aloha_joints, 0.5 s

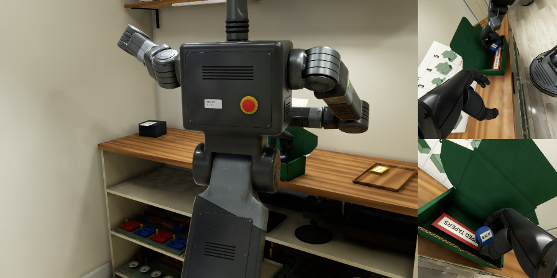R joints 57 18 -91 108 16 -105 107, 409 -34 899, 8 -4 -100, 93 -36 9, 44, tips 16 16 124, 24 75 126, 6 77 125, -10 42 56, -22 42 51. L joints 117 51 -142 102 -47 36 123, 431 239 996, -3 10 -99, -26 96 10, 62, tips 15 -8 125, 24 -86 126, 6 -86 125, -10 -41 66, -21 -39 60. Torso joints 391. Base. Camera -1100 -349 1367, 90 37 -25, 37 -93 -3
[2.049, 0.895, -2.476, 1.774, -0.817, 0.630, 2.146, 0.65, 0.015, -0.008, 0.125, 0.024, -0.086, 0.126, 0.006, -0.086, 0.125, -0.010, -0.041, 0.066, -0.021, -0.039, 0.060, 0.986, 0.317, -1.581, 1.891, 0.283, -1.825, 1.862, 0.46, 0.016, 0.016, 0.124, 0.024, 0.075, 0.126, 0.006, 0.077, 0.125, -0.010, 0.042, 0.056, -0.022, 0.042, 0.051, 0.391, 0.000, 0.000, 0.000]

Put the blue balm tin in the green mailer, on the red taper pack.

[2.049, 0.895, -2.477, 1.774, -0.817, 0.629, 2.146, 0.65, 0.015, -0.008, 0.125, 0.024, -0.085, 0.126, 0.006, -0.086, 0.125, -0.010, -0.041, 0.066, -0.021, -0.039, 0.059, 0.949, 0.325, -1.577, 1.792, 0.332, -1.694, 1.844, 0.31, 0.016, 0.035, 0.121, 0.023, 0.066, 0.124, 0.006, 0.067, 0.123, -0.010, 0.043, 0.056, -0.021, 0.042, 0.051, 0.392, 0.000, 0.000, 0.000]
